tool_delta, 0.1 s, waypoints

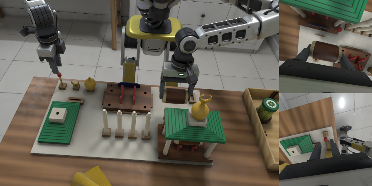R -273 578 608, 0 100 0, 4 0 100, 29. L 159 584 495, -1 98 -18, -100 0 4, 84. Base. Camera 701, 5 76 65, 100 -6 0

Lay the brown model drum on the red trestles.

R500500499500500499500 L486558491500499500477
